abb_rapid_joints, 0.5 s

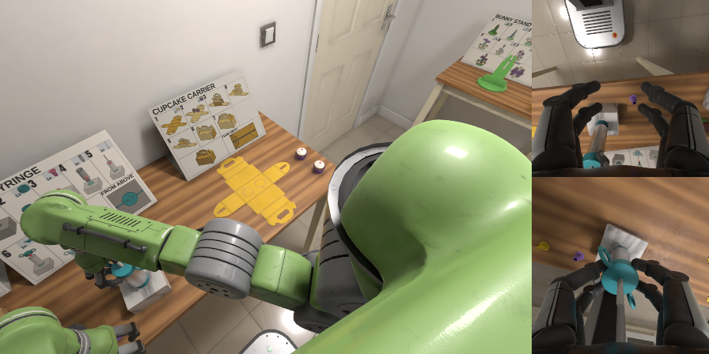R joints -33 5 89 2 40 -118 144, 487 71 174, 0 0 -100, 32 -95 0, 30, tips 19 -23 145, 18 23 145, -18 27 146, -18 -28 146. L joints -10 -67 87 93 61 -149 -27, 311 157 180, 0 0 -100, 14 99 0, 56, tips 19 36 147, 18 -36 146, -18 -35 147, -18 36 147. Torso joints 828. Base. Camera 88 -49 808, 46 -42 -79, -67 -74 0
T_ROB_R: MoveAbsJ [-33.4,4.7,88.5,2.3,39.5,-117.5,144.5], vmax, fine, tool0;
T_ROB_R: g_MoveTo 30.1;
T_ROB_R: Set_thumb [19.2,-23.3,145.0];
T_ROB_R: Set_index [18.4,22.8,144.9];
T_ROB_R: Set_middle [-18.4,27.3,146.1];
T_ROB_R: Set_ring [-18.4,-28.4,146.0];
T_ROB_L: MoveAbsJ [-10.4,-66.8,87.3,93.0,60.9,-149.1,-26.7], vmax, fine, tool0;
T_ROB_L: g_MoveTo 55.8;
T_ROB_L: Set_thumb [18.8,35.8,146.5];
T_ROB_L: Set_index [18.4,-36.0,146.4];
T_ROB_L: Set_middle [-18.4,-35.4,146.6];
T_ROB_L: Set_ring [-18.4,35.7,146.5];
Set_torso [828.4];
Set_base [0.0,0.0,0.0];

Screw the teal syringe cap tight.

T_ROB_R: MoveAbsJ [-33.5,5.7,91.8,1.7,42.7,-123.0,137.6], vmax, fine, tool0;
T_ROB_R: g_MoveTo 53.7;
T_ROB_R: Set_thumb [18.9,-35.8,146.1];
T_ROB_R: Set_index [18.4,36.1,146.1];
T_ROB_R: Set_middle [-18.4,38.1,146.2];
T_ROB_R: Set_ring [-18.4,-38.5,146.1];
T_ROB_L: MoveAbsJ [-10.4,-66.9,87.4,93.1,61.0,-149.1,-26.7], vmax, fine, tool0;
T_ROB_L: g_MoveTo 55.6;
T_ROB_L: Set_thumb [19.0,35.6,146.7];
T_ROB_L: Set_index [18.4,-36.1,146.3];
T_ROB_L: Set_middle [-18.4,-36.0,146.1];
T_ROB_L: Set_ring [-18.4,35.5,146.2];
Set_base [0.0,0.2,0.0];
